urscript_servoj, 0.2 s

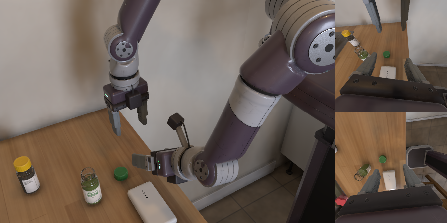R joints 12 39 18 91 0 32 -106, 477 -278 162, -1 0 -100, -100 -7 1, 64. L joints -25 57 22 83 114 49 0, 469 -170 131, 15 -83 -53, -96 0 -28, 78. Torso joints 905. Camera 711 320 674, -40 -69 -60, -86 51 -1
servoj([0.2068, 0.6851, 0.3125, 1.5885, -0.0048, 0.5616, -1.8445]) # right
rq_move(81) # right
servoj([-0.4319, 0.9997, 0.3920, 1.4435, 1.9847, 0.8617, -0.0071]) # left
rq_move(43) # left
set_torso([0.905])

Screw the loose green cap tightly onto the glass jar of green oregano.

servoj([0.1930, 0.7940, 0.3033, 1.4891, 0.0058, 0.5514, -2.0491]) # right
servoj([-0.4212, 1.1407, 0.3891, 1.3070, 2.1632, 0.9410, 0.0593]) # left
